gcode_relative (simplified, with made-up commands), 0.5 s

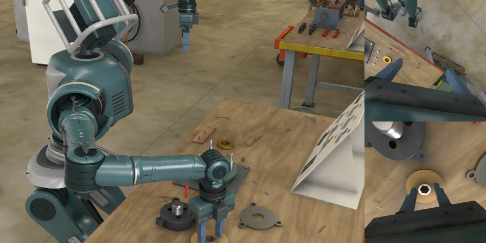R 419 -438 24, 0 0 -100, 82 58 0, 44. L 325 328 295, 0 0 -100, 0 100 0, 110. Base. Camera 371 -1418 822, -3 90 -44, 100 4 2

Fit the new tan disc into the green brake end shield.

T1 G91 G1 X0.0 Y0.1 Z-2.4 A0.3 B0.4 C0.0 S3.8
